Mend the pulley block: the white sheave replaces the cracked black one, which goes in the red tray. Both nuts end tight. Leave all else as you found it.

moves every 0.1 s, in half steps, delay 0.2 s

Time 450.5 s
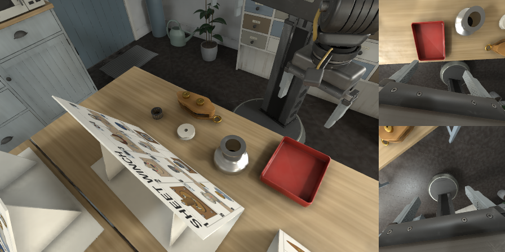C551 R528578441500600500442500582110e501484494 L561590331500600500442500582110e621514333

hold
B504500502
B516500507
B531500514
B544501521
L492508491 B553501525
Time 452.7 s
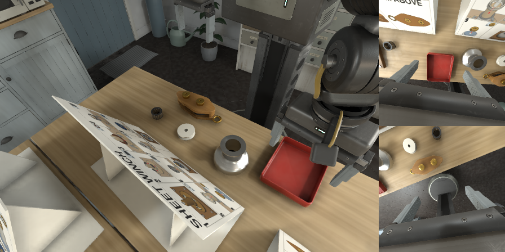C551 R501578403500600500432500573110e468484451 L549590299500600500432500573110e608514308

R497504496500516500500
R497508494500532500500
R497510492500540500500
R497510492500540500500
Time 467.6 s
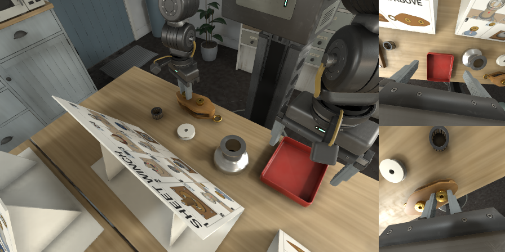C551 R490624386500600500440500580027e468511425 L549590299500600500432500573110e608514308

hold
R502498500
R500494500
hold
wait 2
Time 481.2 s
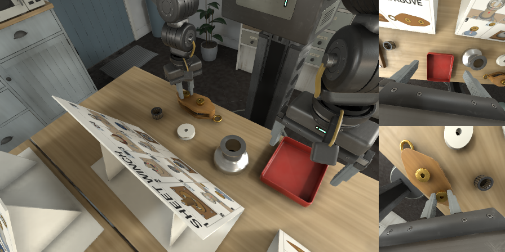C551 R490624386500600500422500437027e456527429 L549590299500600500432500573110e608514308

R498500500500384500500
R498500500500384500500e513476496
R500500500500384502500
R500500500500386502500
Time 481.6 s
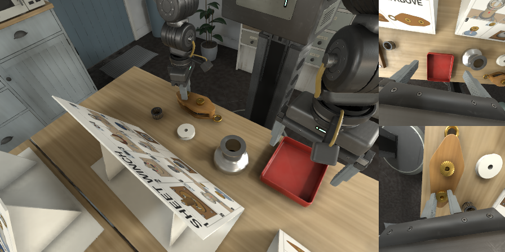C551 R490624386500600500494500400027e458523429 L549590299500600500432500573110e608514308

R500500500500384500500
R500500500500384500500e515478495
R502500500500382500500
R502500500500382500500
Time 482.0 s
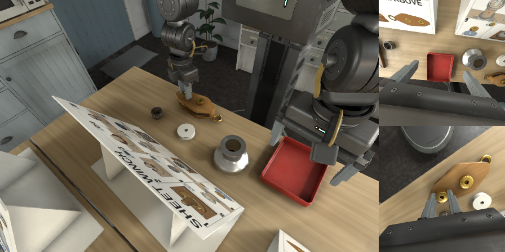C551 R490624386500600500562500421027e460520428 L549590299500600500432500573110e608514308

R502500500500382500500e519478493
R502500500500384500500
R502500500500384500500
R502502500500384500500e504498497
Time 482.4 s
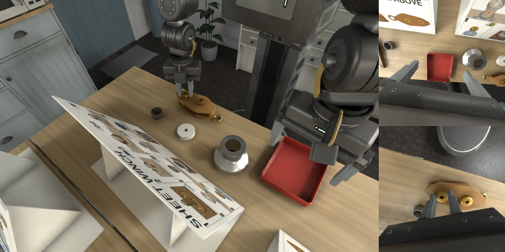C551 R490624386500600500600500504027e464514427 L549590299500600500432500573110e608514308

R502502500500382500500
R502502500500382500500e500502498
R502502500500382500500e500504498
R502502500500384500500
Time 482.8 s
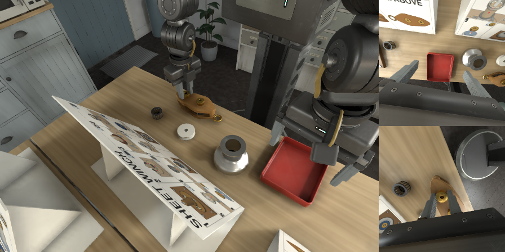C551 R490624386500600500572500569027e465513426 L549590299500600500432500573110e608514308

R502502500500384500500e496506501
R502502500500384500500
R500502500500384500500
R500502500500390500500
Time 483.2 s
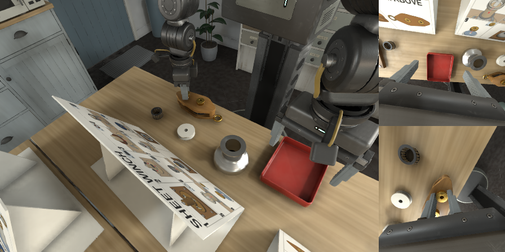C551 R490624386500600500498500600027e466513426 L549590299500600500432500573110e608514308

R500502500500428500500
hold
hold
R500502500500500500500
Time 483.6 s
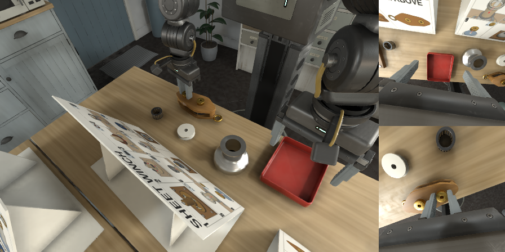C551 R490624386500600500432500573027e467511426 L549590299500600500432500573110e608514308

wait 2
R500500502
R500496502
hold
R500496500
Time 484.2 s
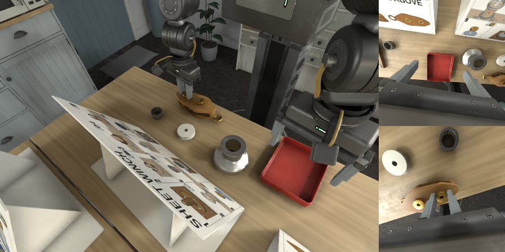C551 R490624386500600500431500572027e467511426 L549590299500600500432500573110e608514308

hold
hold
R500498500500500500515
R502500500
hold
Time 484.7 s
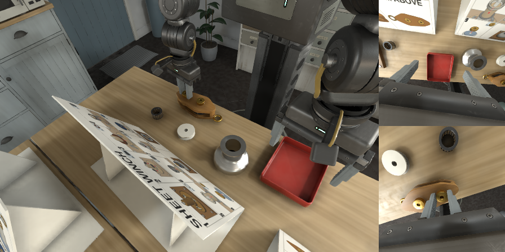C551 R490624386500600500431499573027e467511426 L549590299500600500432500573110e608514308

R500502502500508500500
R498502502500548500500
R498500500500588500500
R500500500500612500500e483516507
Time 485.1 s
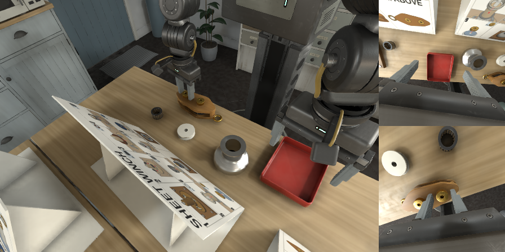C551 R490624386500600500441499581042e467512426 L549590299500600500432500573110e608514308

R500500500500616500500
R500500500498616500500
R500500500498616500500
R500500502500616500500e487518504
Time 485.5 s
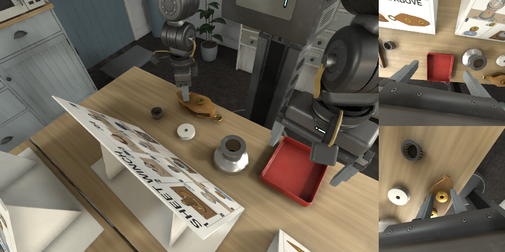C551 R490624386500600500518500598042e463516427 L549590299500600500432500573110e608514308

R500500500500614500500
R502500500500616500500
R500500502500616500500
R500500502500618500500e488518504
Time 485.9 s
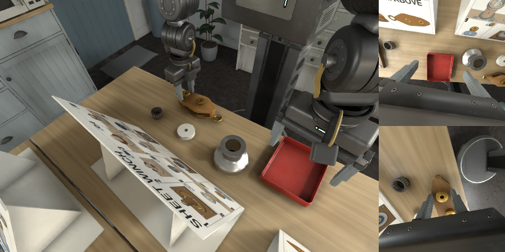C551 R490624386500600500585500553042e460520428 L549590299500600500432500573110e608514308

R498500502500616500500
R500500500500616500500
R500500500500616500500
R500500500500614500500e494514501
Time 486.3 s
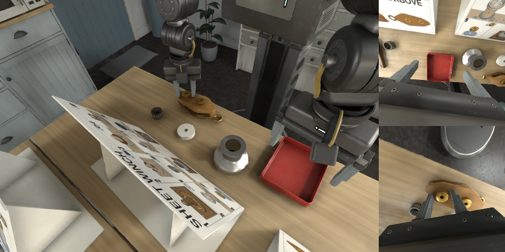C551 R490624386500600500598500482042e458523429 L549590299500600500432500573110e608514308

R500500500500614500500
R502498500500616500500
R500498502500616500500
R500500502500616500500e496514501
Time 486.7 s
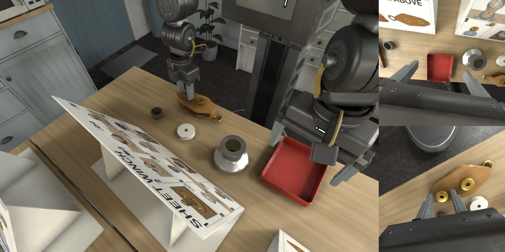C551 R490623386500600500544499410042e456528429 L549590299500600500432500573110e608514308

R500500500500618500500e504496497
R500500500502616500500
R500500500500616500500e500508498
R500502500500614500500e500498500
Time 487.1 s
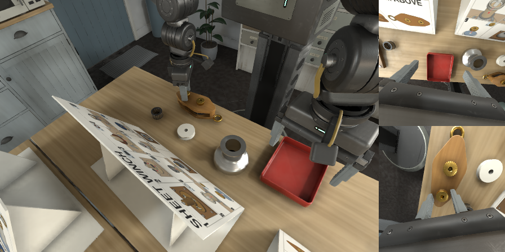C551 R490623386500600500473500404042e455529429 L549590299500600500432500573110e608514308

R500500500500616500500e502494500
R500498500500614500500
R500500500500616500500e502494500
R500500500500618500500
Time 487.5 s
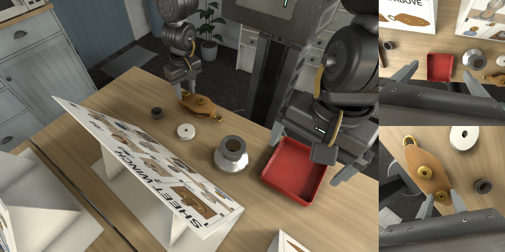C551 R490623386500600500407500464042e455530429 L549590299500600500432500573110e608514308

R500500500500608500500e498504500
R500500500500570500500
R500500500500528500500
hold
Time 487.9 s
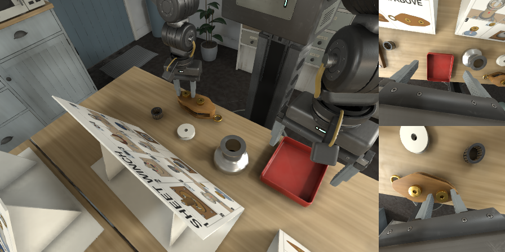C551 R490624386499600500406499533042e455530429 L549590299500600500432500573110e608514308

R500500502500500500460
R500500502500500500460
R500500500500500500460
R500500500500500500465
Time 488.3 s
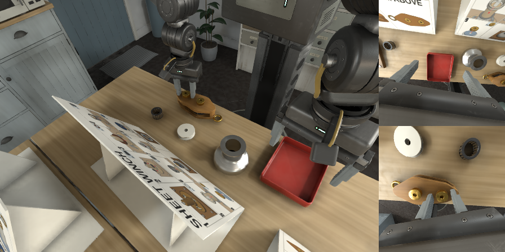C551 R490624386500600500407499536041e455531429 L549590299500600500432500573110e608514308

hold
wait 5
R500500500500454500500
R500500500500406500500e506482499
R500500500500384500500
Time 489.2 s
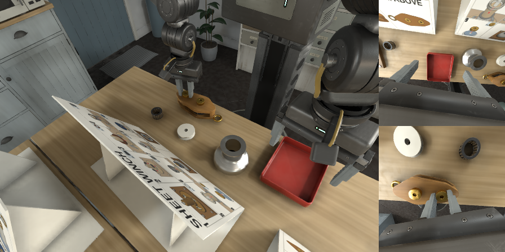C551 R490624386500600500406499533027e455530429 L549590299500600500432500573110e608514308

R500500500500386500500
R500500500500384500500e508478499
R500498500500382500500
R500500500500382500500
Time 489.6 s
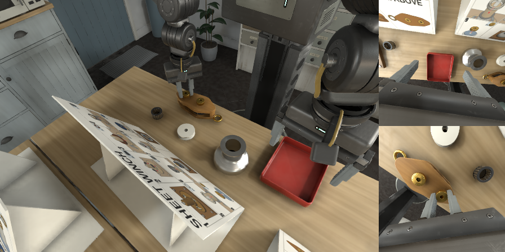C551 R490624386500600500411500455027e457526429 L549590299500600500432500573110e608514308

R500500500500384500500e512478496
R500500500500386500500
R500500500500382500500
R500500500500384500500e515478495
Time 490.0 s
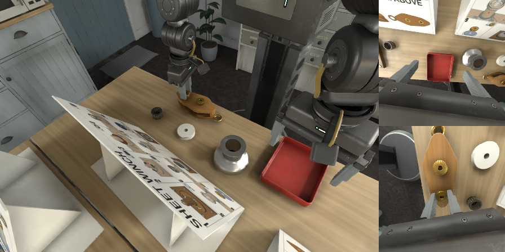C551 R490624386500600500474500404027e459522428 L549590299500600500432500573110e608514308

R500500500500384500500
R500500500500384500500
R500500500500384500500
R500500502500384500500e519478493
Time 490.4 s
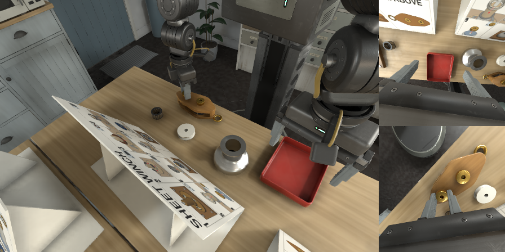C551 R490624386500600500554499416027e461517428 L549590299500600500432500573110e608514308

R500500502500384500500
R500500502500382502500
R500500502500384500500e506496497
R500500500500384500500
